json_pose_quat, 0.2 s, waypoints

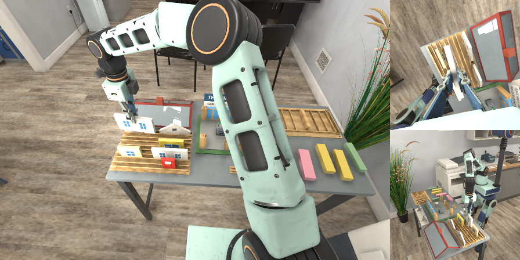R 457 410 212, 1 1 -100, 99 -10 1, 13. Base. Camera -5 141 729, 63 5 -78, 7 -100 0
{"arm": {"position": [0.457, 0.410, 0.212], "rotation": [0.000, 0.742, 0.670, 0.004], "gripper": 0.013}, "base": [0.000, 0.000, 0.000]}

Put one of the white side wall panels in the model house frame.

{"arm": {"position": [0.475, 0.316, 0.211], "rotation": [-0.001, 0.817, 0.577, 0.002], "gripper": 0.007}, "base": [0.000, 0.000, 0.001]}
